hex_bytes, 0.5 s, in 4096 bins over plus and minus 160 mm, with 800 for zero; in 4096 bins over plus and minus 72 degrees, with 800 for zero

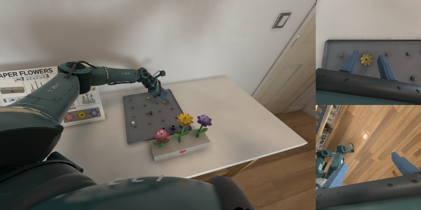R 575 208 -139, 0 100 0, 90 0 -44, 110. L 50 482 571, 65 76 9, 5 7 -100, 48. Base. Head 26 44. Camera 1357, 0 70 72, 100 0 0

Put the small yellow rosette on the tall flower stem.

8008008008008008000007B17F88608047F78028FF800800800800800
